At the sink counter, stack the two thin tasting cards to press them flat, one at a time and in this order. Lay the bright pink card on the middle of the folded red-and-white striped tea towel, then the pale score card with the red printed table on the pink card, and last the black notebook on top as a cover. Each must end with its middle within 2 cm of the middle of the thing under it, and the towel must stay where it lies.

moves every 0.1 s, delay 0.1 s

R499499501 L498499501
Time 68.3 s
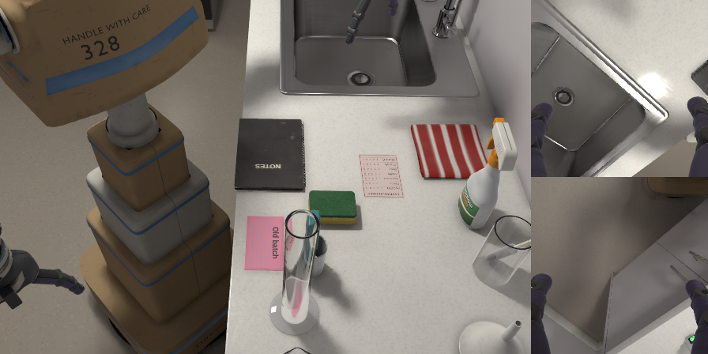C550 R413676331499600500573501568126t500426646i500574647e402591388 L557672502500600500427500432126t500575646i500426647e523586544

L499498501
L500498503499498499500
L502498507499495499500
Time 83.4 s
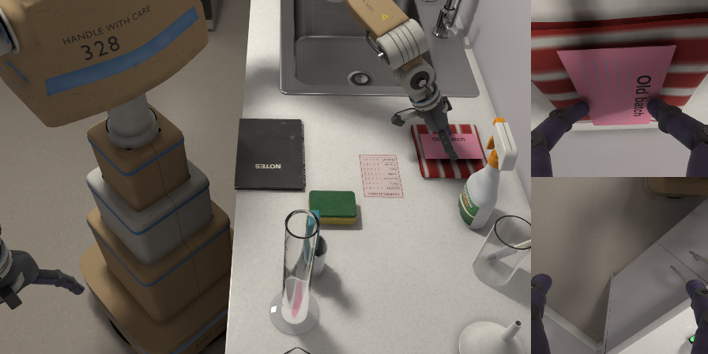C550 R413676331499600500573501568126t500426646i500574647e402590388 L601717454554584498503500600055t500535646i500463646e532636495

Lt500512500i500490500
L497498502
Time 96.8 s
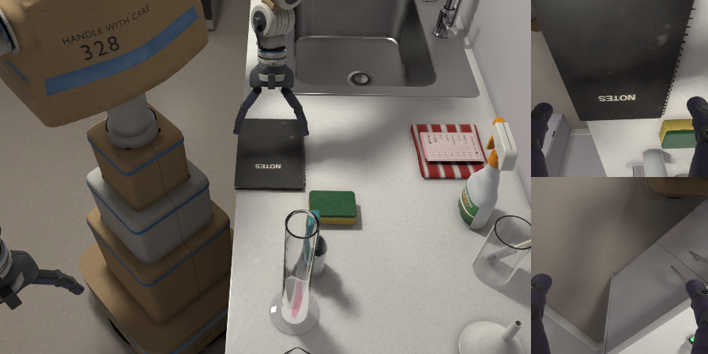C550 R413676331499600500573501568126t500426646i500574647e402591388 L500706455498593463600500496126t500574646i500426647e539624514

Lt500509495i500491496
Lt500519488i500481489
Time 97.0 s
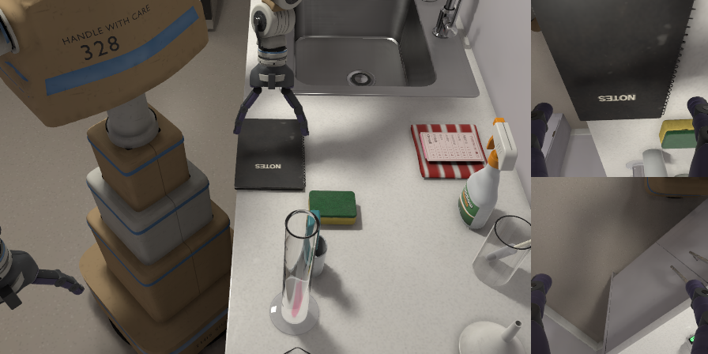C550 R413676331499600500573501568126t500426646i500574647e402591388 L500706455498593463600501496126t500575646i500426646e539624514

Lt500523483i500475484
Lt500519485i500480486
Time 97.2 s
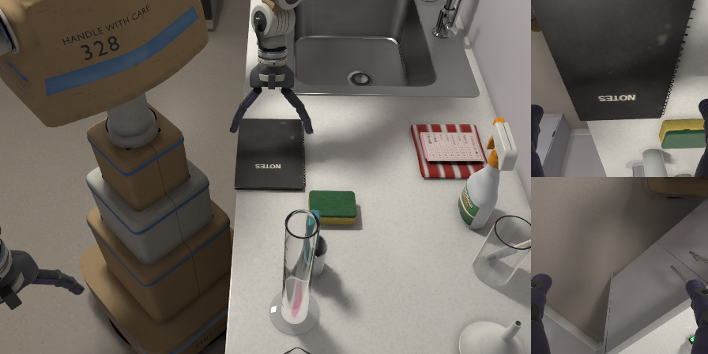C550 R413676331499600500573501568126t500426646i500574647e402591388 L500706455498593463600501496126t500587639i500414641e539624514

hold
Lt500504496i500495495
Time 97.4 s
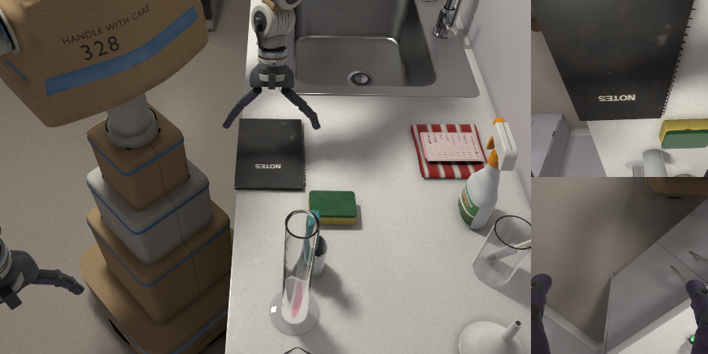C550 R413676331499600500573501568126t500426646i500574647e402591388 L500706455498593463600501496126t500600628i500401632e539624514

Li500498498
L499499501
L499506501t500497501i500503502
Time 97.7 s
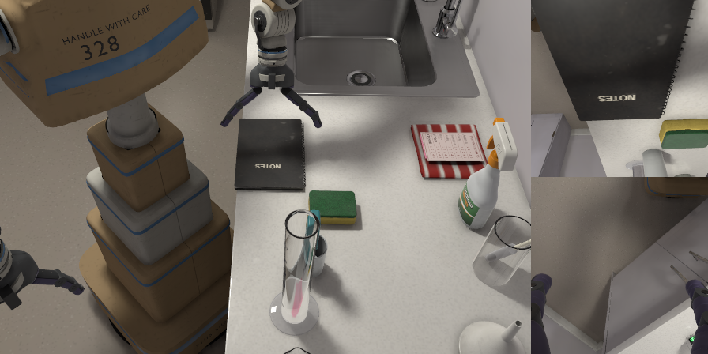C550 R413676331499600500573501568126t500426646i500574647e402591388 L500706455498593463600501496126t500602626i500399629e539624514

L499518501t500492506i500512509
L499526500t500497502i500505504
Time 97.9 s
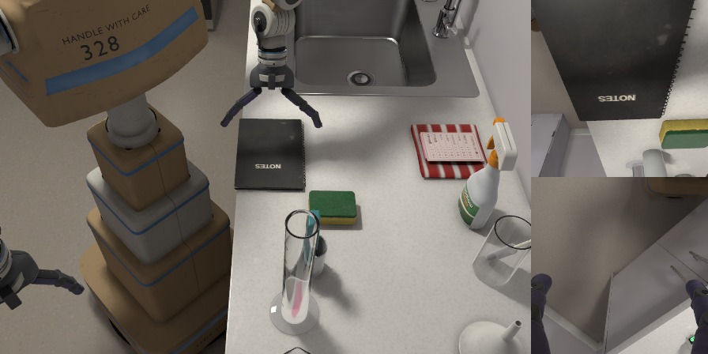C550 R413676331499600500573501568126t500426646i500574647e402591388 L500707455498593463600501496126t500601627i500399629e539625514

L500527500i500499499e501521498
L499525500e500518498
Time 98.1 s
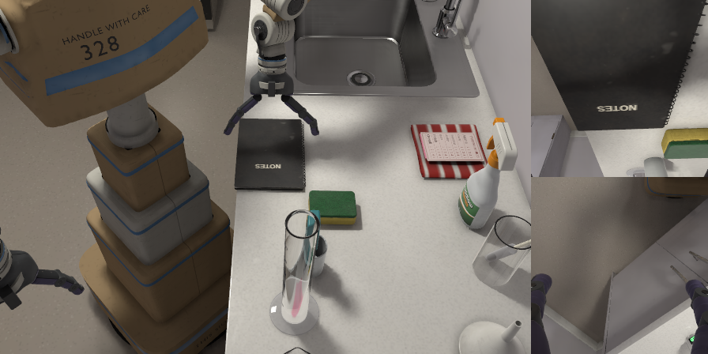C550 R413676331499600500573501568126t500426646i500574647e402591388 L500712454498593463600501496126t500596630i500406635e539629513

L498520500
L498513500t500501500
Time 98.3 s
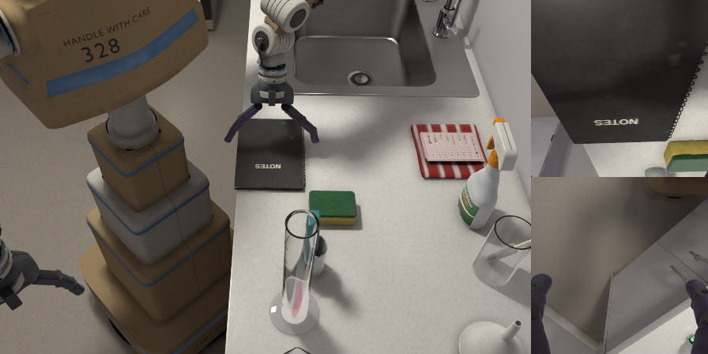C550 R413676331499600500573501568126t500426646i500574647e402591388 L500718454498593464600501496126t500598629i500402632e539633513

L499511501
L500506501
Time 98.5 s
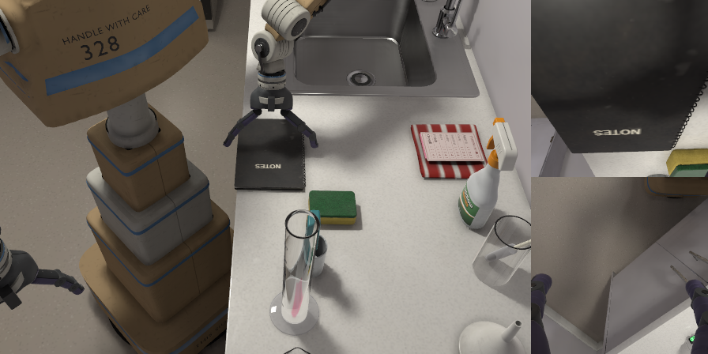C550 R413676331499600500573501568126t500426646i500574647e402591388 L500721454498593463600501496126t500598629i500401631e539635513

hold
hold
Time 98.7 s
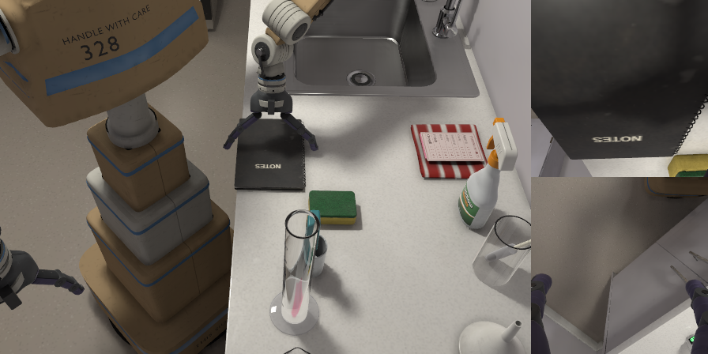C550 R413676331499600500573501568126t500426646i500574647e402591388 L500723454498593463600500496126t500599629i500401631e539637513

hold
Lt500487510i500513508
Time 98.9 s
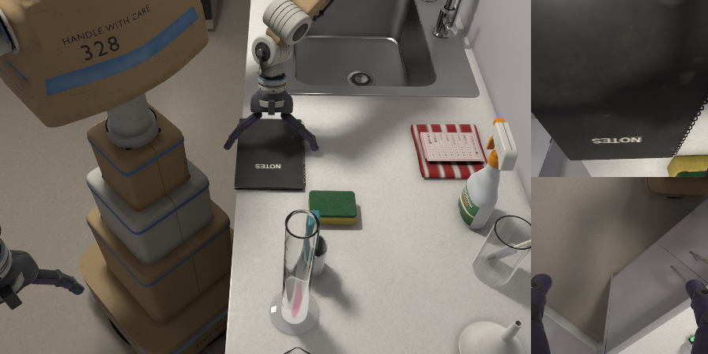C550 R413676331499600500573501568126t500426646i500574647e402591388 L500723454498593463600500496126t500599629i500401631e539637513

Lt500487511
Lt500487510i500512508
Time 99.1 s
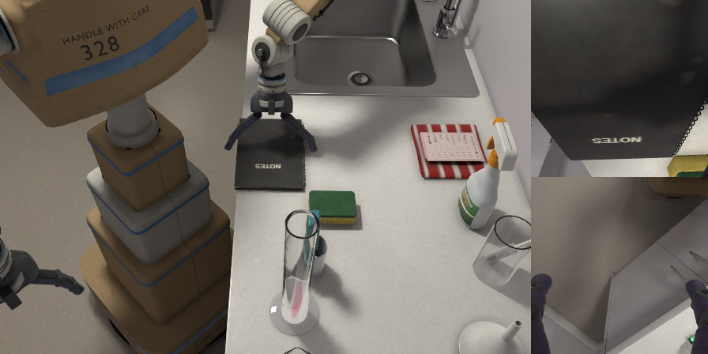C550 R413676331499600500573501568126t500426646i500574647e402591388 L500723454498593463600501496126t500593634i500407634e539637513

Lt500487508i500512507
Lt500494504i500512508
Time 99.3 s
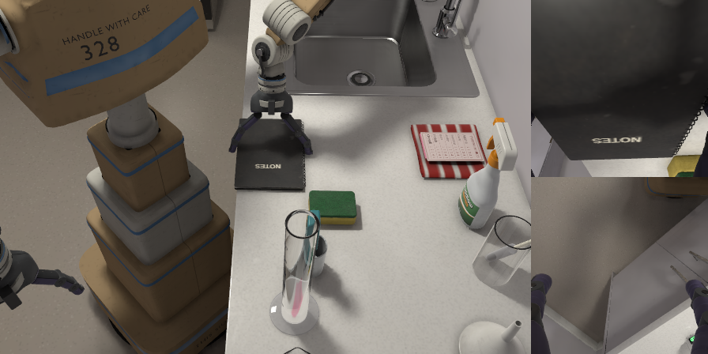C550 R413676331499600500573501568126t500426646i500574647e402591388 L500723454498593463600500496126t500586639i500413639e539637513

Lt500496502i500506503
Lt500487505i500519507
Lt500476508i500534509
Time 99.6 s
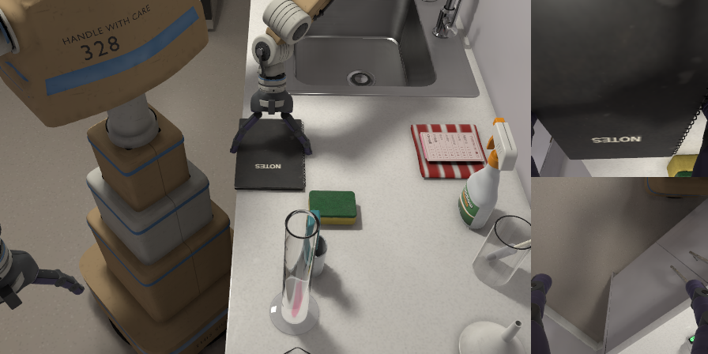C550 R413676331499600500573501568126t500426646i500574647e402591388 L500723454498593463600501496126t500585640i500416641e539637513

Lt500474509i500538510
Lt500473509i500538510
Li500538510
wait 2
L499498501
L499496501
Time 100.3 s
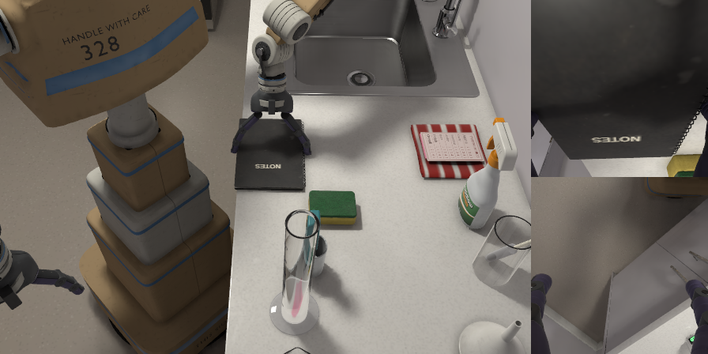C550 R413676331499600500573501568126t500426646i500574647e402591388 L500723454498593463600501496126t500583641i500417641e539637513

L499492501
L500487501
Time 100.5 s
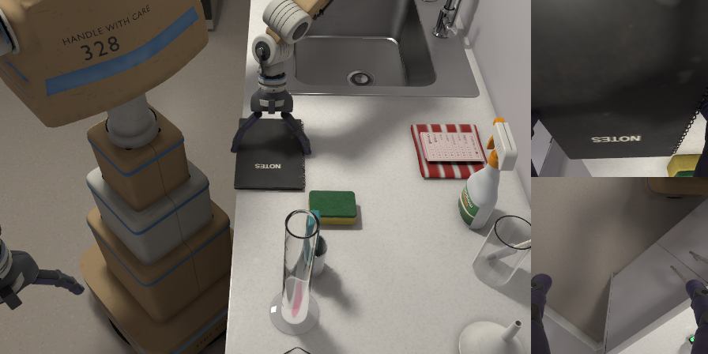C550 R413676331499600500573501568126t500426646i500574647e402591388 L500723454498593463600501496126t500583641i500417641e539637513

L501482501
L502480500
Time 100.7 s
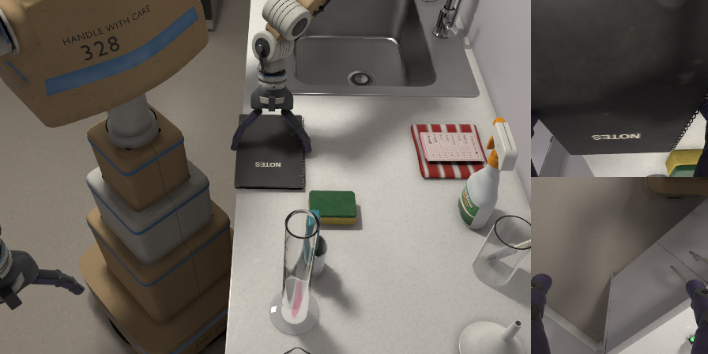C550 R413676331499600500573501568126t500426646i500574647e402591388 L500720454498593463600500496126t500583641i500417641e539635513

L502486500
L500493501
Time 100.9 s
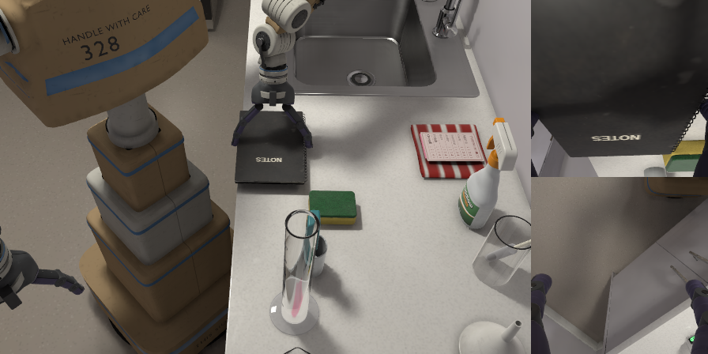C550 R413676331499600500573501568126t500426646i500574647e402591388 L501716454498593463600500496126t500583641i500417641e540633514

hold
L499498501
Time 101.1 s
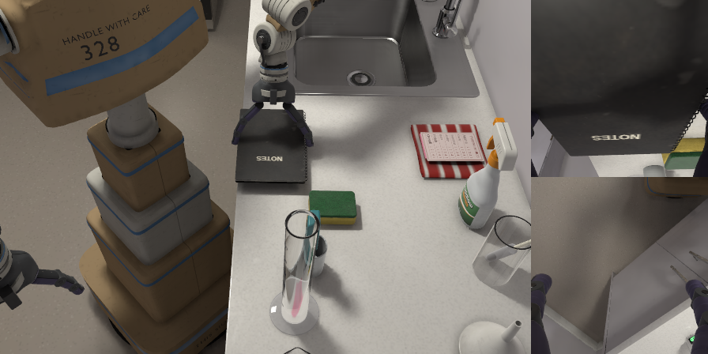C550 R413676331499600500573501568126t500426646i500574647e402591388 L501716454498593463600501496126t500583641i500417641e540632514

L500496501
L502486502500498500500
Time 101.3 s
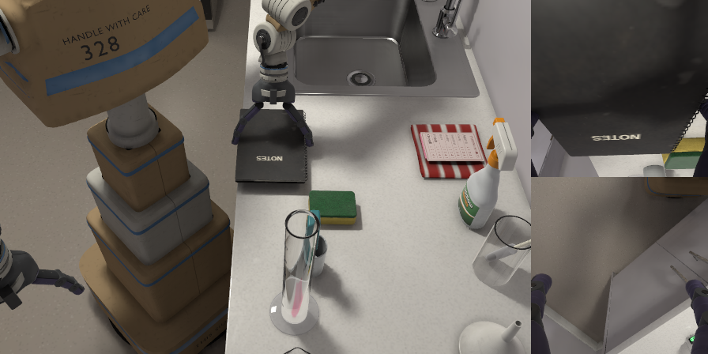C550 R413676331499600500573501568126t500426646i500574647e402591388 L501716454498593463600501496126t500583641i500417641e540632514

L507474502499494500500
L521473504499484500500
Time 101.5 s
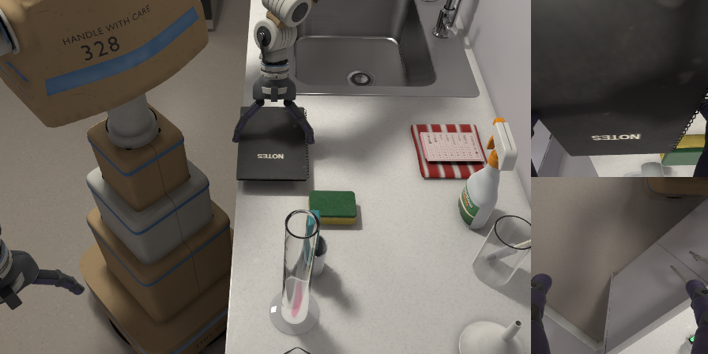C550 R413676331499600500573501568126t500426646i500574647e402591388 L502713455499593463600501498126t500583641i500417641e540630514

L536478505499475499500
L547487506498469499500
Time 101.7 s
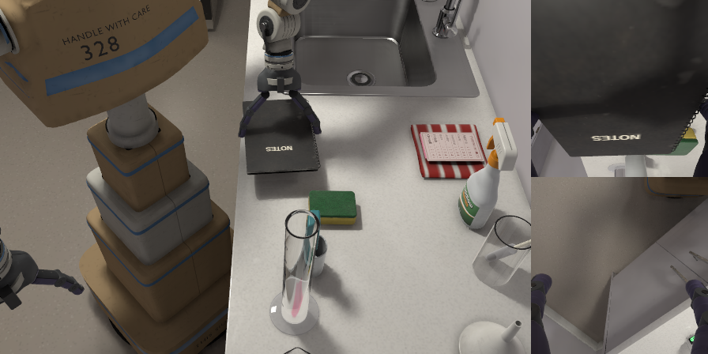C550 R413676331499600500573501568126t500426646i500574647e402591388 L507708455504593462599501511126t500583641i500416641e540626516

L550494506498469499500e502494516
L554498506498468499500e501497511
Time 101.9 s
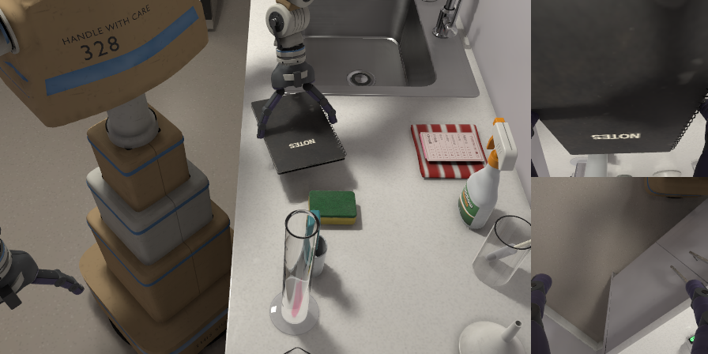C550 R413676331499600500573501568126t500426646i500574647e402591388 L517706456512592463595501533126t500583641i500417641e540624520

L555499505498468498500e501499508
L556499504498469498500e500501501
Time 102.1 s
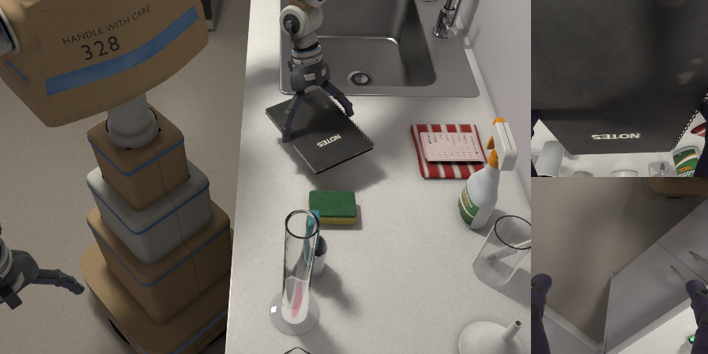C550 R413676331499600500573501568126t500426646i500574647e402591388 L529706457521592465585501553126t500583641i500417641e541623523

L560498502498469497500
L562497500499470497500
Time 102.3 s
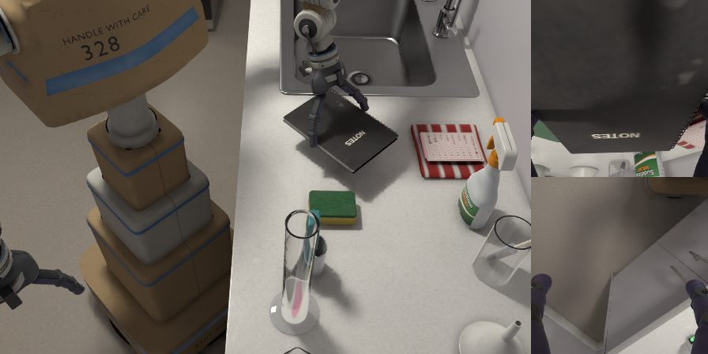C550 R413676331499600500573501568126t500426646i500574647e402591388 L541706458529591470571501571126t500583641i500417641e541624524

L563496498499471497500
L563497496499473497500
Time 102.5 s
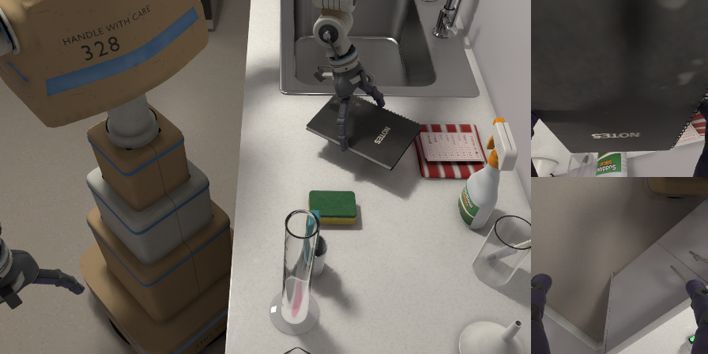C550 R413676331499600500573501568126t500426646i500574647e402591388 L555706458536590476554500584126t500583641i500417641e541624523

L563498496499475496500
L563499496499477496500
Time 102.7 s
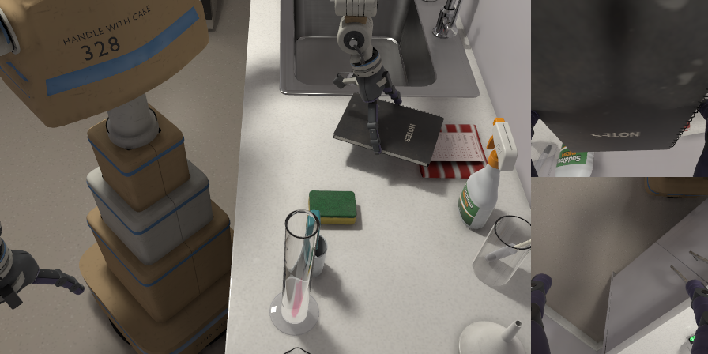C550 R413676331499600500573501568126t500426646i500574647e402591388 L568706457541590483538500593126t500583641i500417641e540625520

L563499495499479496500
L557503494499483497500
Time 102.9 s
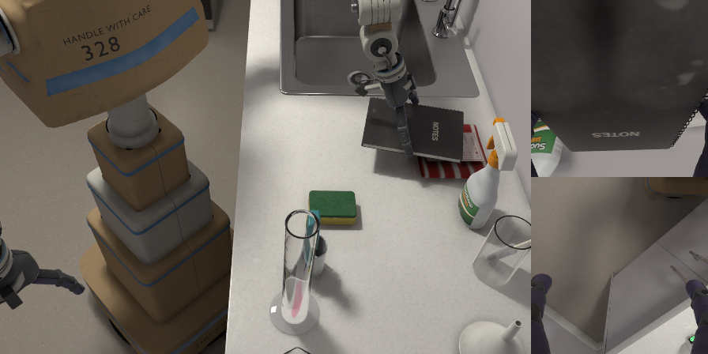C550 R413676331499600500573501568126t500426646i500574647e402591388 L581707456545589490522500598126t500583641i500417641e539626515

L547507494500487497500e481516450
L535513495500491497500e477523452
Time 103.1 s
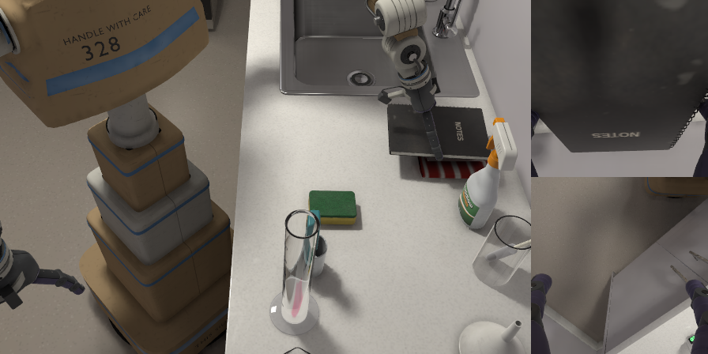C550 R414676331499600500573501568126t500426646i500574647e402591388 L593708455547588495510500599126t500583641i500417641e537628507

L525518495500494497500e471533450
L512520498e472535461
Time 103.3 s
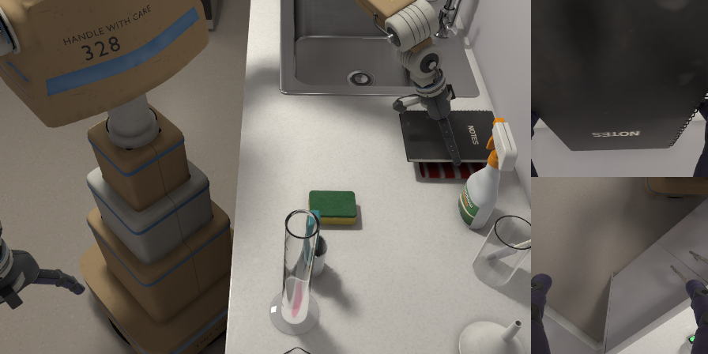C550 R414676331499600500573501568126t500426646i500574647e402590388 L600712454548588498504500600126t500583641i500417641e533632497

L503514496499500497500e477531474
L498507498e485520486
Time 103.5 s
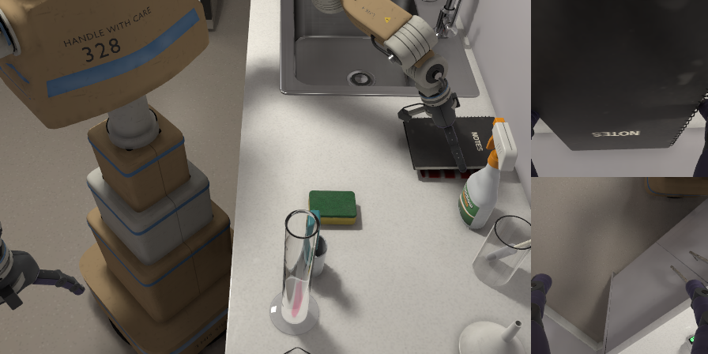C550 R413676331499600500573501568126t500426646i500574647e402591388 L603716454548588499502500600126t500583641i500417641e528639489

L495503502500501499500
hold
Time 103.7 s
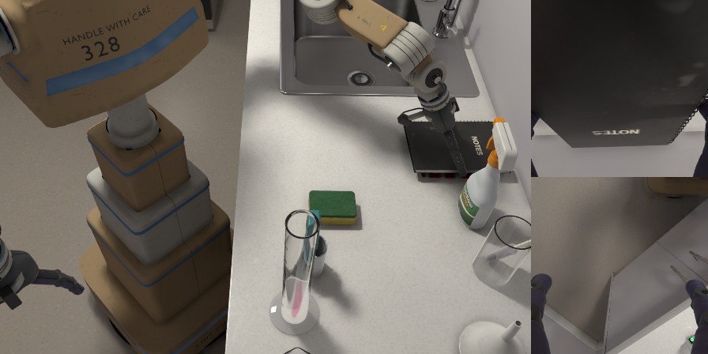C550 R413676331499600500573501568126t500426646i500574647e402590388 L603717453549587499502500600126t500583641i500417641e525643486

hold
Lt500477508i500535510
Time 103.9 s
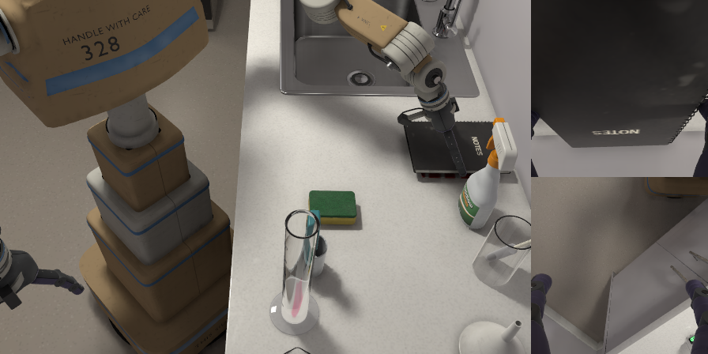C550 R413676331499600500573501568126t500426646i500574647e402590388 L603718453549587498503500600126t500583641i500417641e525643486

Lt500490504i500515506e502499500
L496498503t500501500i500499500
L496497503t500503498i500497498
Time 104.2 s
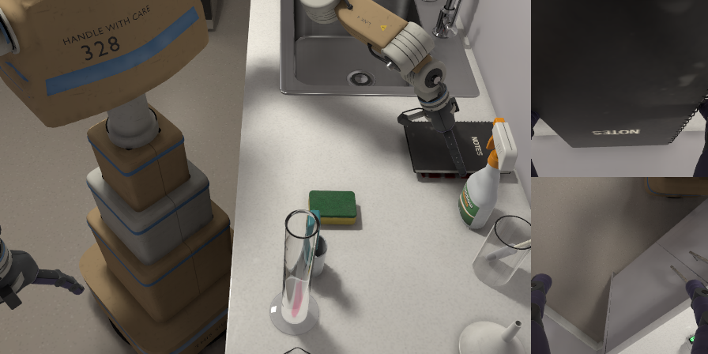C550 R413676331499600500573501568126t500426646i500574647e402591388 L603718453549587498503500600126t500583641i500416640e525643486

L496496503t500504497i500496497
L496494503t500509492i500491493
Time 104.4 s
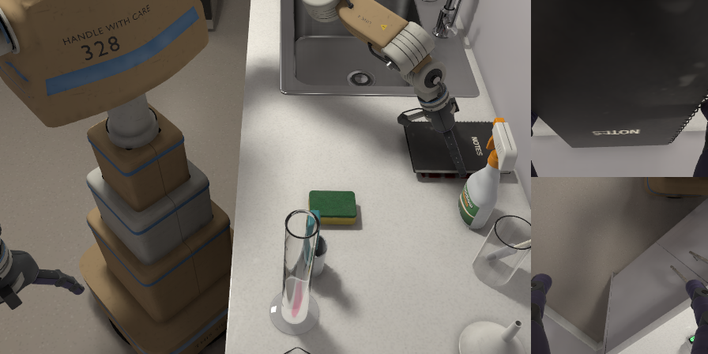C550 R413676331499600500573501568126t500426646i500574647e402591388 L603718453549587498503500600126t500585640i500414640e526643487

L496489504i500493495
L495482504t500505496i500496497
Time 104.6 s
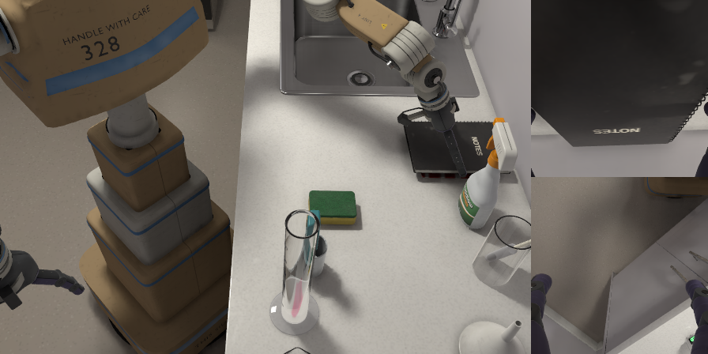C550 R413676331499600500573501568126t500426646i500574647e402591388 L603717453550587498503500600126t500588637i500411637e526642487

L493475506
L490469508
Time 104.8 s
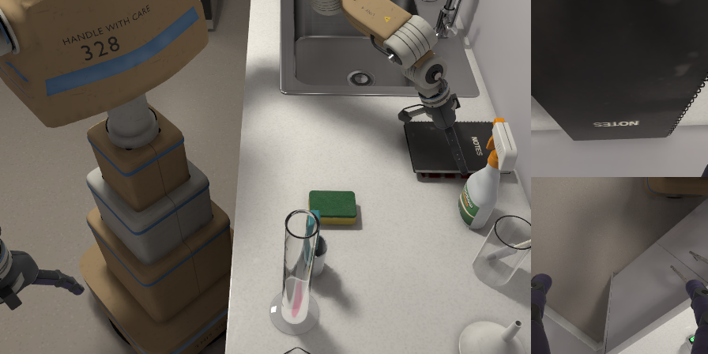C550 R413676331499600500573501568126t500426646i500574647e402590388 L603714453550587498503500600126t500593633i500407634e528638489

L483465513
L475463516
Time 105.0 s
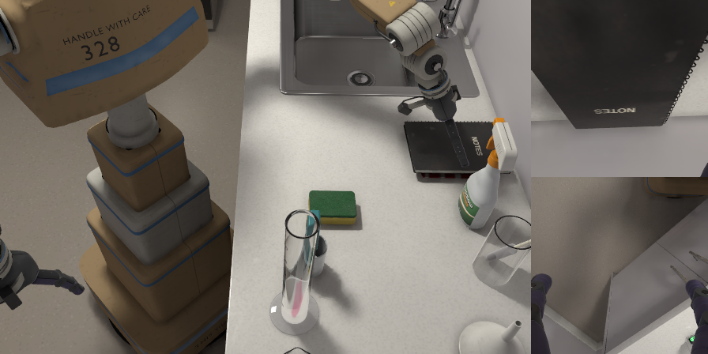C550 R413676331499600500573501568126t500426646i500574647e402590388 L602708454550587498503500600126t500593633i500408634e532632495

L469465519e510468532
L466471519e505472526
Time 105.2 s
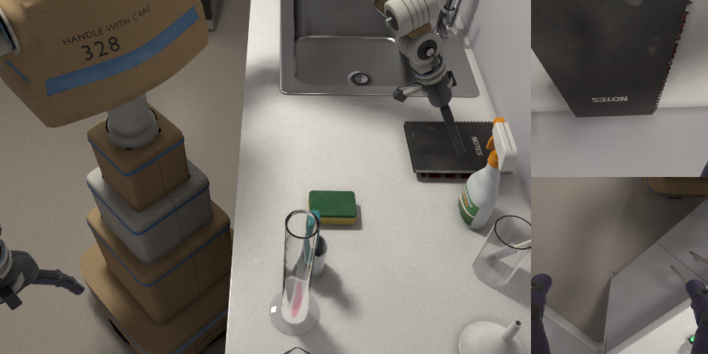C550 R413676331499600500573501568126t500426646i500574647e402590388 L597701457550586498503501600126t500593633i500408634e536625503

L467479519e503479521
L472487516e500483514
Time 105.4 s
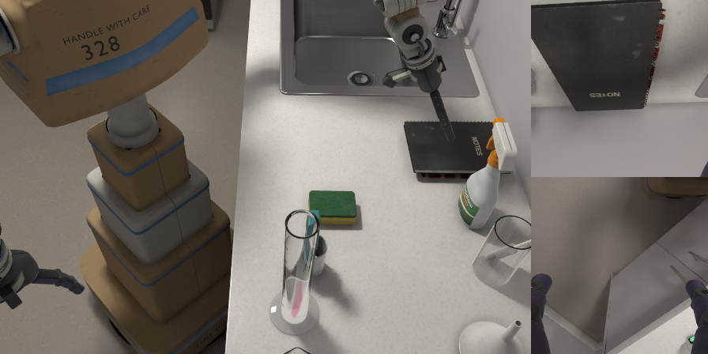C550 R413676331499600500573501568126t500426646i500574647e402591388 L591695460551586497504501600126t500593633i500408634e537619510

L483495511
hold
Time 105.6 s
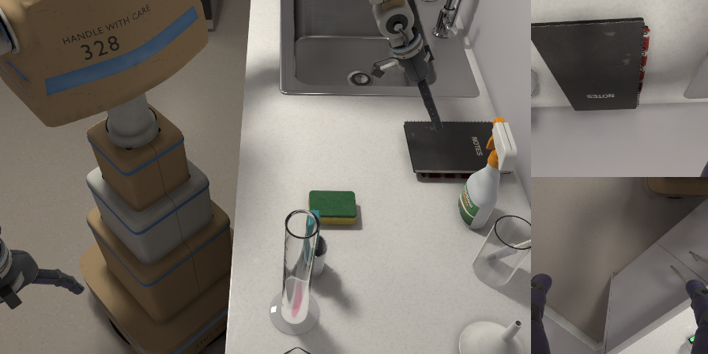C550 R413676331499600500573501568126t500426646i500574647e402591388 L585692463550586497504501600126t500593633i500408634e538615514

L498499502
hold
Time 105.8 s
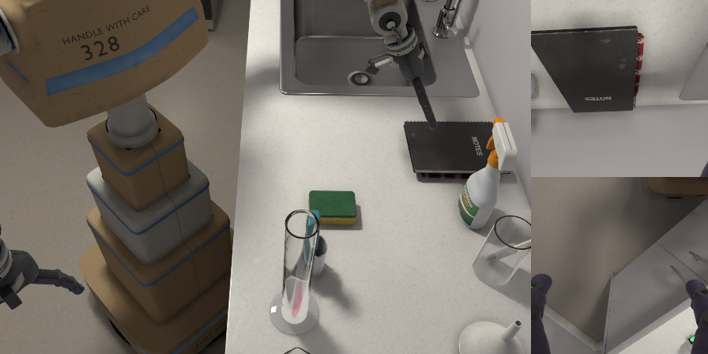C550 R413676331499600500573501568126t500426646i500574647e402591388 L583691464550587498503501600126t500593633i500408634e537614515

hold
hold
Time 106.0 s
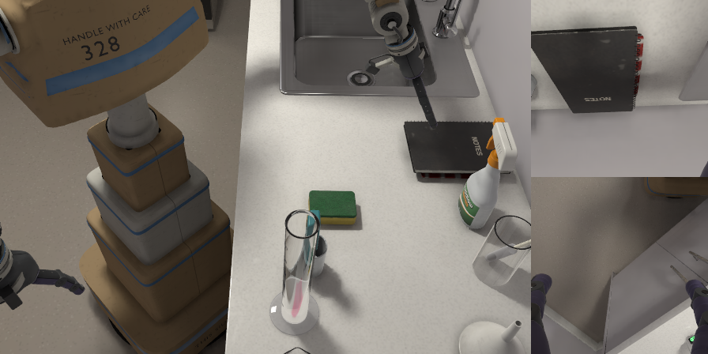C550 R413676331499600500573501568126t500426646i500574647e402591388 L584691464550587498503500600126t500593633i500408634e537614515

hold
hold
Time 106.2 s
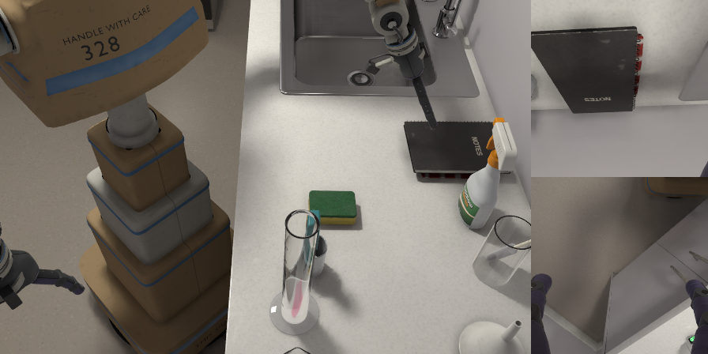C550 R413676331499600500573501568126t500426646i500574647e402591388 L583691464550587498503500600126t500593633i500408634e537614515

hold
hold
